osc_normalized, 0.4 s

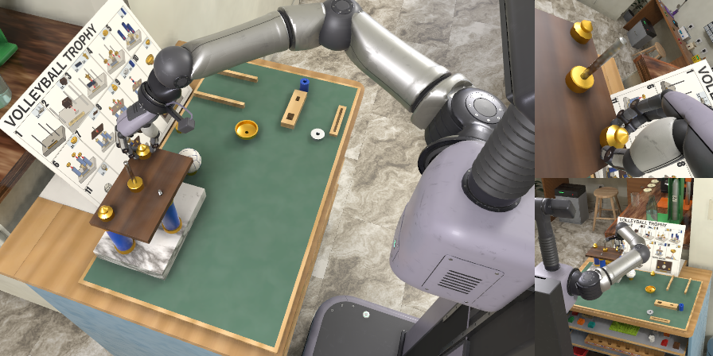R 617 -51 178, 0 -1 -100, 83 56 -1, 19, tips 12 23 104, 20 54 105, 5 53 105, -8 36 47. Base. Camera 207 372 866, 19 -53 -83, -94 -33 -1

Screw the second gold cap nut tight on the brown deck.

[0.000, 0.000, 0.002, 0.003, -0.012, -0.631, 0.89, 0.000, 0.000, 0.000, 0.000, 0.000, 0.000, 0.000, 0.000, 0.000, 0.000, 0.000, 0.000, 0.000, 0.000, 0.000]
